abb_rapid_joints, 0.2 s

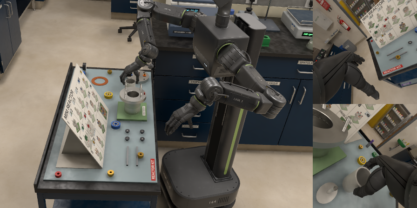R joints 100 39 -122 126 40 -71 107, 464 -116 91, 0 0 -100, 100 -7 0, 58, tips 13 3 105, 20 73 105, 5 75 105, -8 34 56, -18 33 50. L joints 132 100 -112 105 84 -74 6, 429 509 267, 0 0 -100, -100 0 0, 81, tips 13 10 103, 18 -89 104, 3 -90 105, -11 -90 102, -24 -88 86. Torso joints 711. Base. Camera 903 1522 1146, -28 -77 -57, -95 29 8
T_ROB_R: MoveAbsJ [99.5,38.5,-122.3,126.1,40.3,-70.9,107.1], vmax, fine, tool0;
T_ROB_R: g_MoveTo 57.8;
T_ROB_R: Set_thumb [12.9,3.3,104.6];
T_ROB_R: Set_index [19.6,72.6,104.9];
T_ROB_R: Set_middle [5.3,74.8,105.3];
T_ROB_R: Set_ring [-8.4,33.7,55.9];
T_ROB_R: Set_little [-18.1,33.1,50.4];
T_ROB_L: MoveAbsJ [131.6,100.5,-111.7,105.0,84.4,-73.6,5.6], vmax, fine, tool0;
T_ROB_L: g_MoveTo 80.6;
T_ROB_L: Set_thumb [12.7,10.4,103.3];
T_ROB_L: Set_index [17.7,-89.0,104.3];
T_ROB_L: Set_middle [3.3,-89.5,105.2];
T_ROB_L: Set_ring [-10.6,-90.1,102.1];
T_ROB_L: Set_little [-23.7,-87.9,85.7];
Set_torso [711.5];
Set_base [0.0,0.0,0.0];

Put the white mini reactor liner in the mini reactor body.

T_ROB_R: g_MoveTo 49.0;
T_ROB_R: Set_thumb [12.9,6.5,104.6];
T_ROB_R: Set_index [19.6,66.6,104.9];
T_ROB_R: Set_middle [5.3,69.8,105.3];
T_ROB_R: Set_little [-18.0,33.1,50.5];
